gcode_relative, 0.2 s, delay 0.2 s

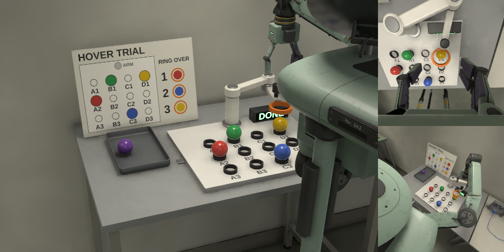R 659 -199 243, 1 0 -100, -20 -98 0, 85. Base. Camera -524 773 789, 79 -42 -45, -48 -88 -2

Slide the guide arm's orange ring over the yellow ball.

G91 G1 X-2.7 Y0.8 Z1.8
